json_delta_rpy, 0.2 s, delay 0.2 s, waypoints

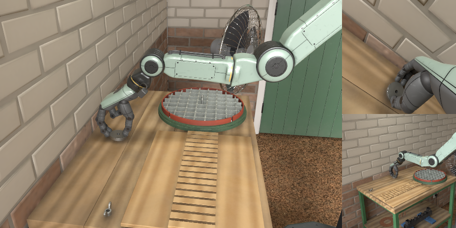R 807 -170 15, 0 0 -100, 95 -31 0, 38, tips 19 30 148, 30 87 150, 8 88 149, -13 52 67. Base. Camera 776 733 514, -14 -88 -44, -99 16 -1

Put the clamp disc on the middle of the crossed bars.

{"arm": {"position": {"x": -0.4, "y": -0.8, "z": 6.1}, "rotation": {"roll": -0.1, "pitch": 0.1, "yaw": 0.3}, "grip": 0.19, "thumb": {"thumb_x": 1.1, "thumb_y": 15.1, "thumb_z": -2.8}, "index": {"index_x": -1.0, "index_y": -8.0, "index_z": -2.0}, "middle": {"middle_x": 0.0, "middle_y": -8.0, "middle_z": -2.0}, "ring": {"ring_x": 0.0, "ring_y": 0.1, "ring_z": 0.0}}, "base": {"forward": 0.1, "left": 0.0, "turn_left": 0.0}}
